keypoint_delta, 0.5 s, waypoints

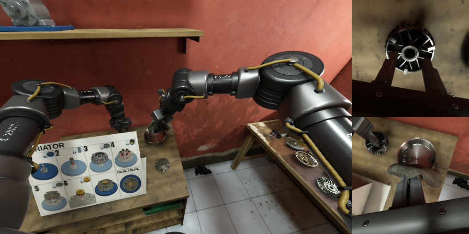R -85 387 456, -38 82 43, 75 0 66, 3. L -325 556 518, 0 100 0, 100 0 -8, 41. Base. Camera 622, 0 63 78, 100 0 0

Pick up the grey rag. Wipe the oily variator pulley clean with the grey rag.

R500500500496501498503501504 L499531501503499499503500499 B500500500
